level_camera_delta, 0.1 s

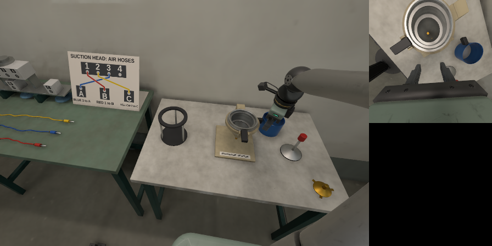R 340 519 488, -3 99 13, 57 -8 82, 50. Base. Camera 1507, 0 73 68, 100 0 0

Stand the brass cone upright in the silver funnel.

R522499481503517497500 B500500500
